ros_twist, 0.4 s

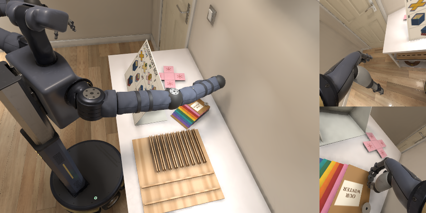R 659 -367 60, 0 0 -100, 30 96 0, 20, tips 15 27 124, 24 63 126, 6 61 126, -10 40 66, -21 40 59. L 317 374 282, 0 0 -100, -100 0 0, 96, tips 15 12 123, 21 -106 124, 4 -106 125, -13 -107 122, -28 -104 102. Base. Camera -169 -729 1002, 50 38 -78, 66 -75 6

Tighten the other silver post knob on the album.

right_twist: {linear: {x: 0.001, y: 0.001, z: -0.015}, angular: {x: 0.00, y: 0.00, z: 0.00}}
right_gripper: {position: 0.002}
right_thumb: {thumb_x: 0.005, thumb_y: 0.058, thumb_z: -0.024}
right_index: {index_x: -0.004, index_y: -0.026, index_z: -0.012}
right_middle: {middle_x: -0.002, middle_y: -0.027, middle_z: -0.013}
right_ring: {ring_x: 0.000, ring_y: 0.000, ring_z: -0.012}
right_little: {little_x: 0.002, little_y: 0.000, little_z: -0.008}
left_twist: {linear: {x: 0.000, y: 0.000, z: 0.000}, angular: {x: 0.00, y: 0.00, z: 0.00}}
left_gripper: {position: 0.096}
left_thumb: {thumb_x: 0.000, thumb_y: 0.000, thumb_z: 0.000}
left_index: {index_x: 0.000, index_y: 0.000, index_z: 0.000}
left_middle: {middle_x: 0.000, middle_y: 0.000, middle_z: 0.000}
left_ring: {ring_x: 0.000, ring_y: 0.000, ring_z: 0.000}
left_little: {little_x: 0.000, little_y: 0.000, little_z: 0.000}
cmd_vel: {linear: {x: 0.000, y: 0.000}, angular: {z: 0.000}}
